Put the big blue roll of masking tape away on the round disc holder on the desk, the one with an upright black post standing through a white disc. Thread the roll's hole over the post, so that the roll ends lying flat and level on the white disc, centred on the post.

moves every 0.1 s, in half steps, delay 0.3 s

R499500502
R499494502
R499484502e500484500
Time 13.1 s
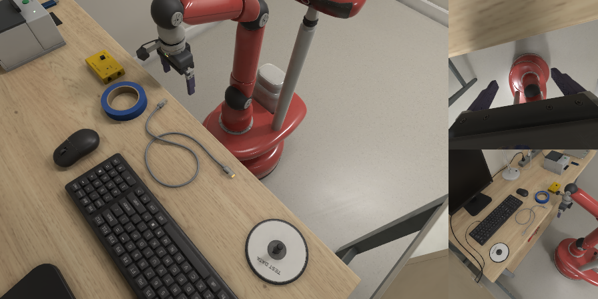C560 R471663401500600500434500575110e528642456

R499470502e500468500
R499458502e500460500
R499448502e497458497
R499450502e497458497
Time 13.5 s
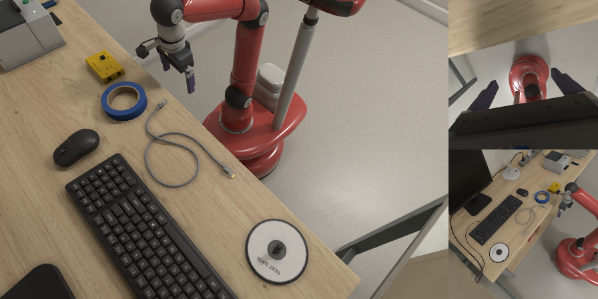C560 R471659401500600500434500575110e528638455

R499458502e500460500
R499460502e500460500
R499460502e500460500
R498460501e500460500
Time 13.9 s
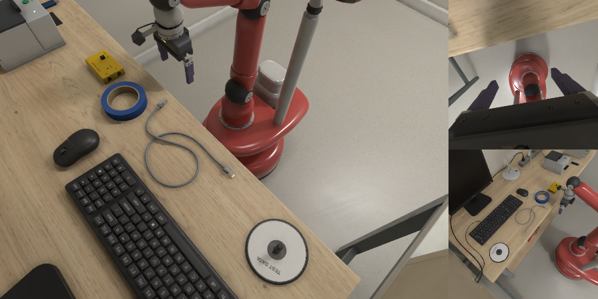C560 R471649401500600500434500575110e528629455

R498460501e500460500
R499460502e500460500
R499460502e502460501
R499466502e503460503
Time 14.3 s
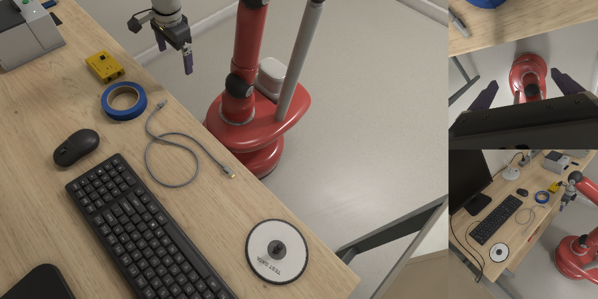C560 R471640401500600500434500575110e528620455

R499480502e505466505
hold
R499498502
hold
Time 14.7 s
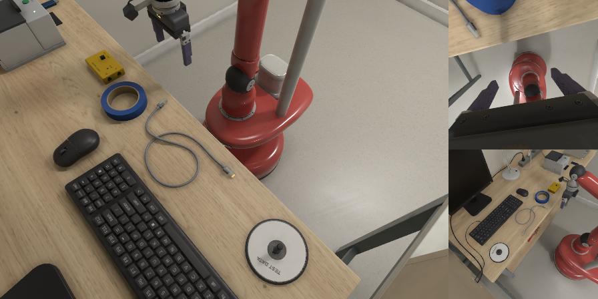C560 R471633401500600500434500575110e528612455

hold
R492498498498500501460
R483498494495500503460
R471496484494500507460
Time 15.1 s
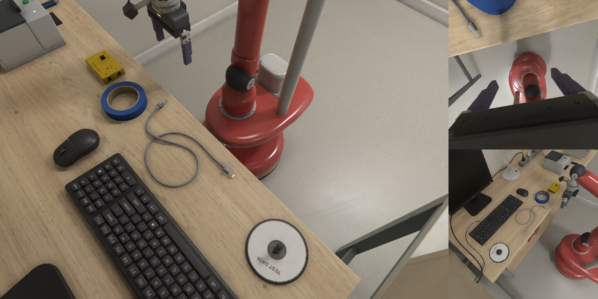C560 R471633401500600500434500575110e528611456

R460496477491500512460
R450496470486500515469
R442496468485500517500
R437498463483500518500
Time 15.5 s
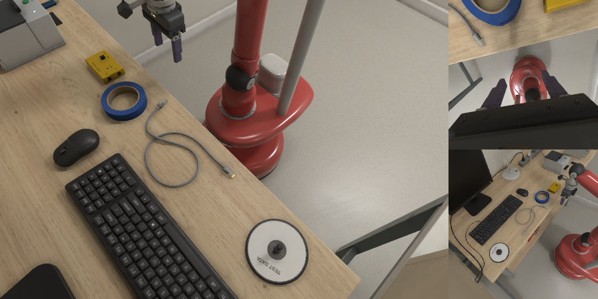C560 R465633398495600496434500575058e527611454

R438498461480500520500
R439500464480500522500
R441500464479500524500
R447502466479500524500
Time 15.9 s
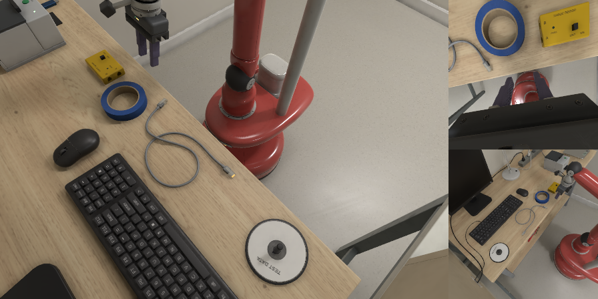C560 R452632389481597483434500575042e524611451

R450502468477500523500
R458504472478500521500
R465506476480500522500
R470506480482500520500
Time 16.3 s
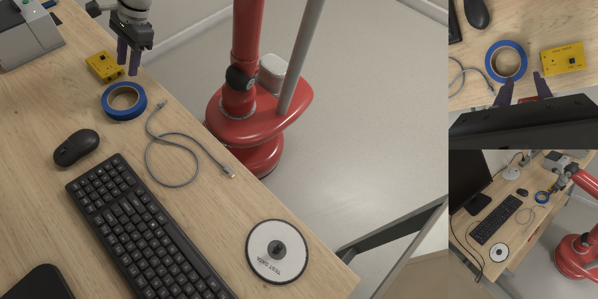C560 R440633381465589469434500575042e524611451

R477506484483500518500
R483506487486500515500
R488506491488500513500
R491504494492500508500
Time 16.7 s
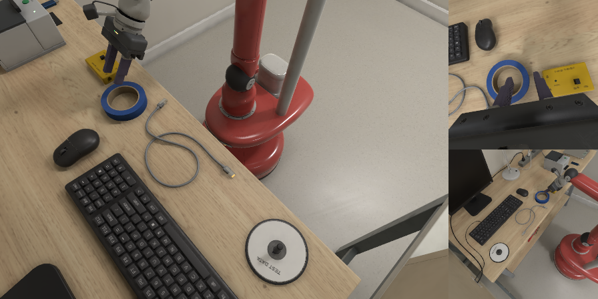C560 R433635376453578458434500575042e526611454

R497502497495500505500
hold
hold
hold
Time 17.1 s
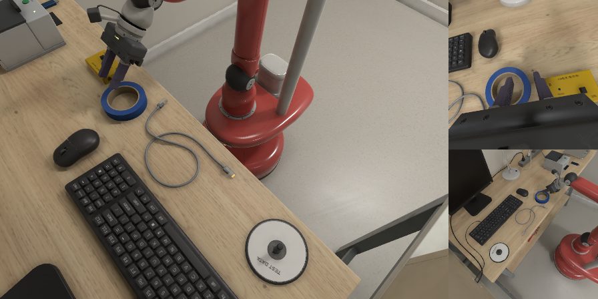C560 R431636374448571453434500575042e528611455

hold
hold
R499498504
hold
R499498504
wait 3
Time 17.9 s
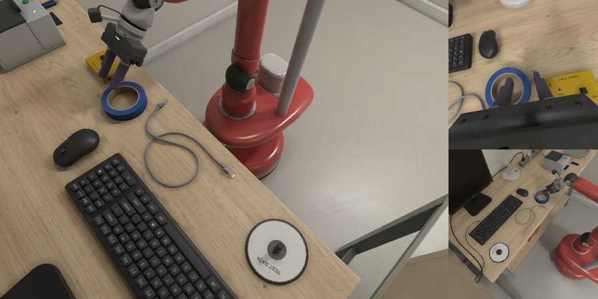C560 R431636375448571453434500575042e528611456

R499504502
R499510502
R499510502
R499510502
R499510502
R499510502
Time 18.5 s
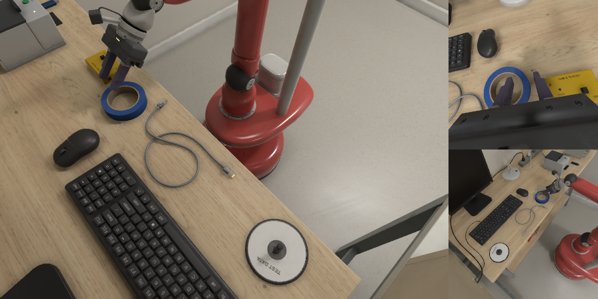C560 R431637375448571453434500575042e528611456

R499510502
R500510500
R502510501
R501510502
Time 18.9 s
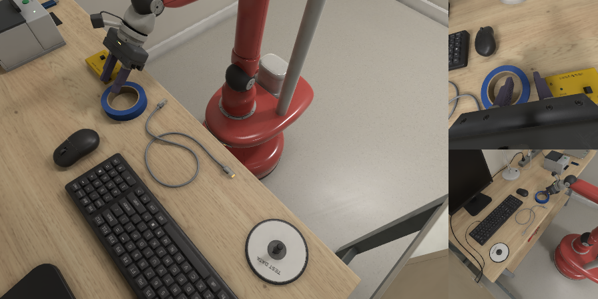C560 R431640375448571453434500575042e529612456

R499510502
R499510502
R499512502
R499510502
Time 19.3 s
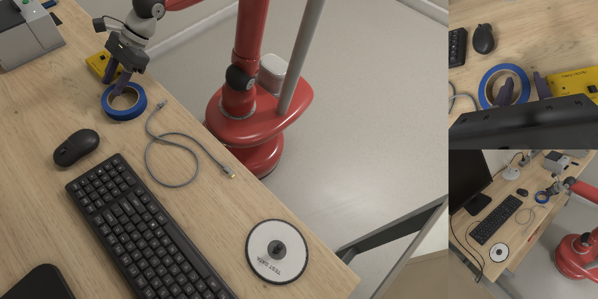C560 R431642374448571453434500575042e529612456

R500510500
R500508500
R499504502
hold
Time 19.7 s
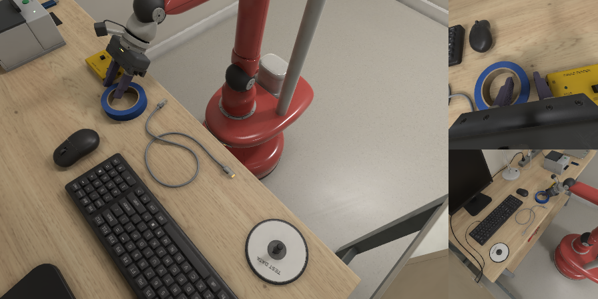C560 R431645374448571453434500575042e529612456

hold
R501498502500500500496
hold
R499500502
R499500502500500500496
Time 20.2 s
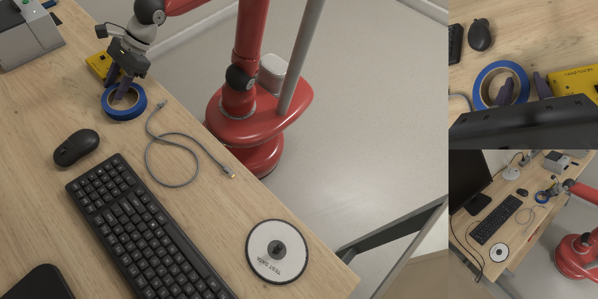C560 R431646374448571453434500575042e529612457

hold
R499498502498500499496
hold
R499498502499500502496
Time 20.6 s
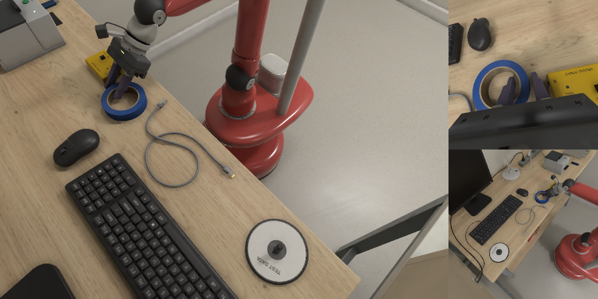C560 R431646374448571453434500575034e529612457

hold
R499500502500500500496
hold
R499498502500500500496
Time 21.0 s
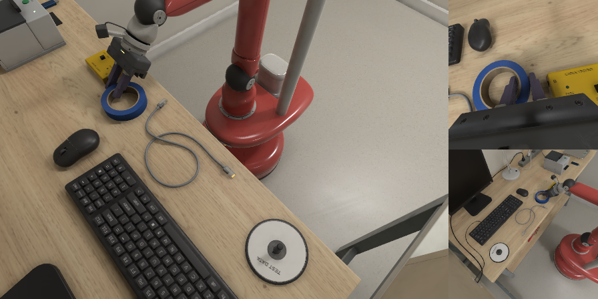C560 R431646374447571453434500575026e529612457

hold
R499498502500500500496
hold
hold
R499492502
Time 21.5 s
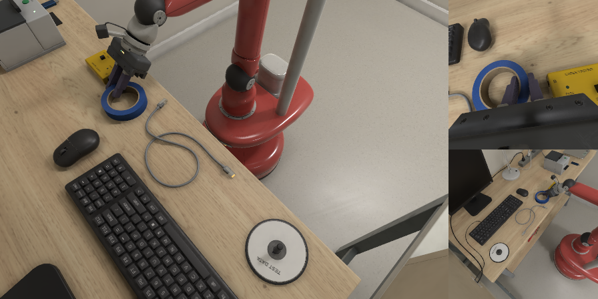C560 R431646374447571453434500575021e529612457

R501486502
R502476501
R502468501
R502464499
R504464499
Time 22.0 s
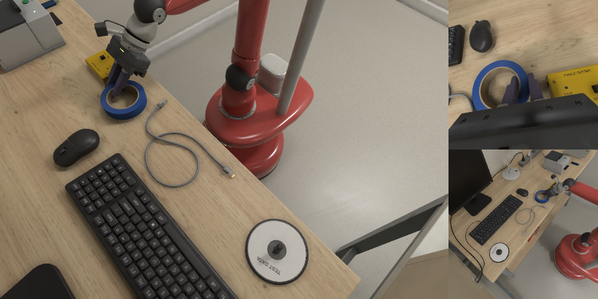C560 R431643374447571453434500575021e529612456

R505466497
R505470497
R503478497
R503484497498500499500
